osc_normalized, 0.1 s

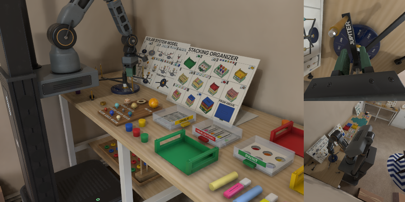R 418 -15 864, 0 0 -100, -85 -53 0, 26. Base. Camera -354 -1303 1285, 54 76 -37, 81 -58 -2

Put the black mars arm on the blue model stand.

[0.001, 0.005, 0.074, 0.000, 0.000, 0.000, 0.35, 0.000, 0.000, 0.000]
